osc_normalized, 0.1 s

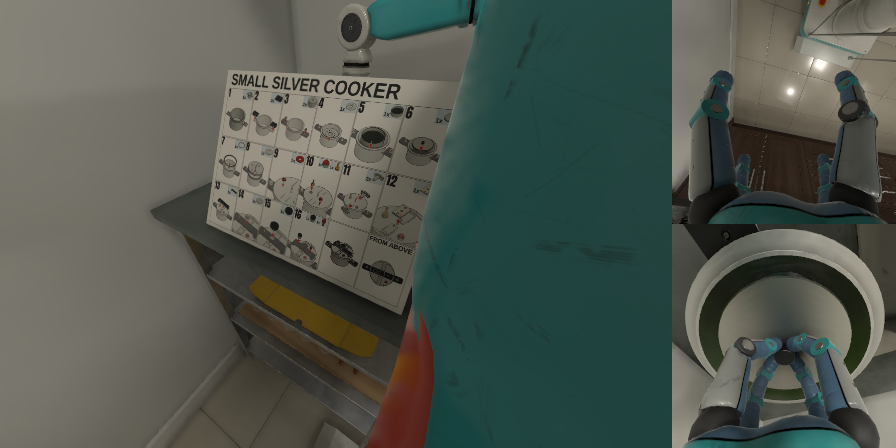R 373 -598 113, 1 -1 -100, 94 35 0, 16, tips 0 -13 123, 13 0 123, 0 17 123, -16 0 123. L 299 298 161, 0 0 -100, -50 -87 0, 126, tips 0 73 123, 73 0 123, 0 -73 123, -73 0 123. Base. Head -60 38. Camera 119 -75 296, 39 -68 -62, -87 -50 0

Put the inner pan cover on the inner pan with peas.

[0.000, 0.002, -0.017, 0.000, 0.000, 0.000, 0.99, 0.000, 0.000, 0.000, 0.000, 0.000, 0.000, 0.000, 0.000, 0.000, 0.000, 0.000, 0.000, 0.000, 0.000, 0.000, 0.000, 0.000, 0.000, -1.00, 0.000, 0.000, 0.000, 0.000, 0.000, 0.000, 0.000, 0.000, 0.000, 0.000, 0.000, 0.000, 0.000, 0.000, 0.000, 0.000, 0.000]
